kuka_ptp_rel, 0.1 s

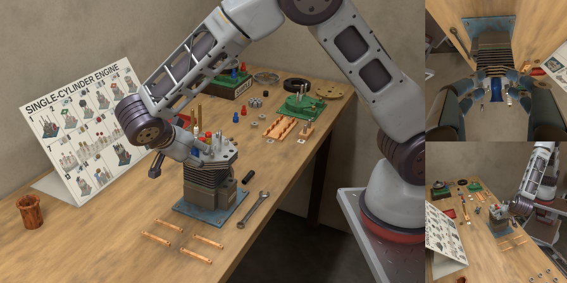R joints -2 34 101 -37 77 55, 756 -134 189, -38 -59 -71, 83 -56 2, 34, tips 18 -26 146, 18 25 146, -18 30 146, -18 -30 146. Torso joints 399. Base. Camera 755 753 761, -5 -85 -52, -100 6 0

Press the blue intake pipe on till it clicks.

GRIP(36.3)
SET_middle({middle_x 0.0, middle_y -1.5, middle_z -0.6})
SET_ring({ring_x 0.0, ring_y 1.3, ring_z -0.6})
